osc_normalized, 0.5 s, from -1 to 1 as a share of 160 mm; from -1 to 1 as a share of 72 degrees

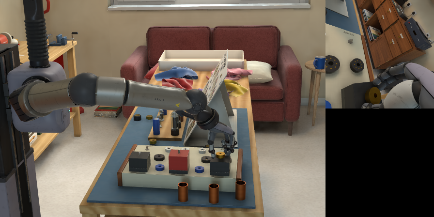R 640 -168 114, -1 -1 -100, 81 58 -1, 34, tips 12 16 105, 20 62 106, 5 62 106, -8 34 55. Base. Camera 663 -1569 718, -13 94 -31, 99 13 -3

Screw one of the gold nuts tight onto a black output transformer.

[-0.002, -0.002, 0.002, 0.005, 0.001, 0.164, 0.16, 0.000, 0.000, 0.000, 0.000, 0.007, 0.000, 0.000, 0.000, 0.000, 0.000, 0.000, 0.000, 0.000, 0.000, 0.000]
